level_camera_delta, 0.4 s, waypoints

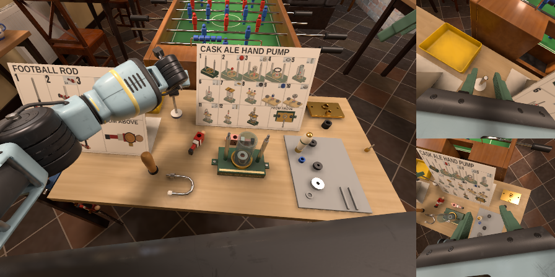R 402 182 415, -22 87 45, 90 0 44, 61. L -136 440 555, -19 73 66, 96 0 27, 36. Base. Camera 581, 0 81 59, 100 0 0

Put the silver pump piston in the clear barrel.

R500500500 L500500500500500500482
